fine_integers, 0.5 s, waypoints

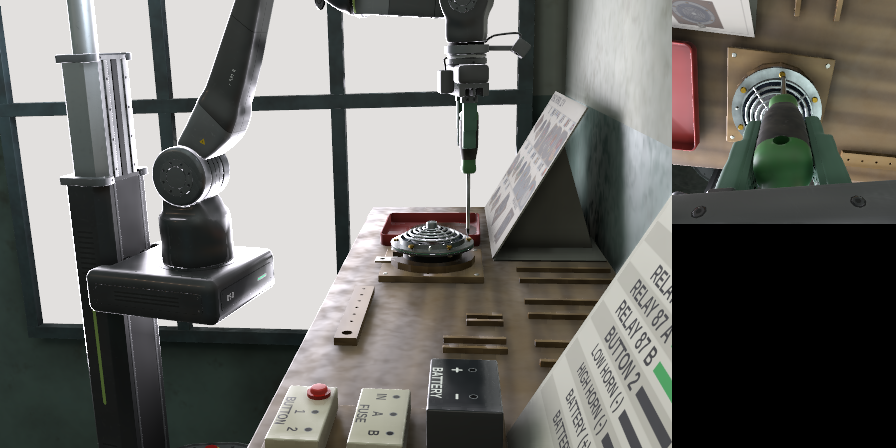R 622 -41 221, 0 -1 -100, 42 -91 1, 31. Base. Camera 893 -1253 378, -38 90 -23, 92 38 -4
62172,-4110,22132,30611,6765,-13,3142,0,0,0

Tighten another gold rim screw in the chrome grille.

62214,-3591,21953,29734,-10192,30,2146,8,-7,-1
